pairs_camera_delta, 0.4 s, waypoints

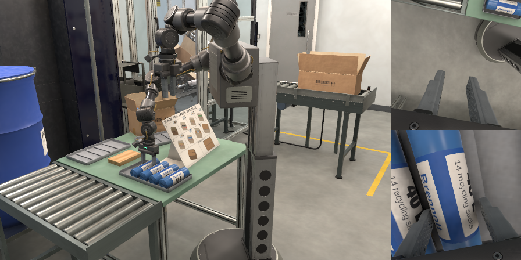R -256 194 1890, -4 97 24, -80 -18 57, 62. L -101 -141 1338, 2 95 32, 63 -26 73, 30. Base. Camera 826, -2 -95 -32

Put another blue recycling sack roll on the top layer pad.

R: position x=+0 y=+0 z=+0 rotation rx=-0.1 ry=+0.0 rz=+0.0 grip=-40 | L: position x=+0 y=+0 z=+0 | base forward=+0 left=+0 turn_left=+0.0
